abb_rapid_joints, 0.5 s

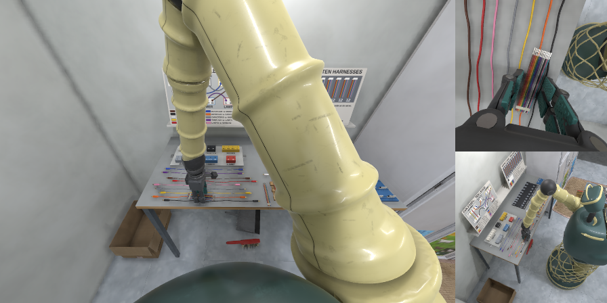R joints 143 -15 15 124 7 -16 126, 564 -35 21, 0 0 -100, -93 38 0, 40. Torso joints 580. Base. Head -18 40. Camera 131 -27 638, 73 -24 -64, -31 -95 0
MoveAbsJ [142.6,-14.7,15.3,124.3,7.2,-16.2,126.3], vmax, fine, tool0;
g_MoveTo 39.5;
Set_torso [579.5];
Set_base [0.0,0.0,0.0];
Set_head [-18.1,40.0];

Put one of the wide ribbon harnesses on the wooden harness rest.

MoveAbsJ [142.5,-14.8,15.2,124.2,7.2,-15.9,126.3], vmax, fine, tool0;
g_MoveTo 21.4;
